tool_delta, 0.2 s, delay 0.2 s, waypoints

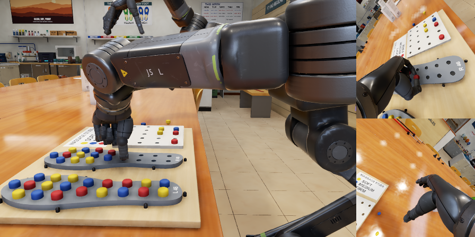R -180 -93 900, 0 100 0, -100 0 6, 96, tips 15 -12 123, 21 106 124, 4 106 125, -13 107 122, -28 104 102. L -118 205 517, 0 100 0, 29 0 -96, 4, tips 18 -33 106, 19 -59 108, 7 -45 63, -10 -43 56, -22 -42 51. Camera 230, 0 22 97, 100 -1 0

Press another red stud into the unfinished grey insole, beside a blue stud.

R499501500 L500501512500500500496t500493497i501508495m500500500r500500500l501501501
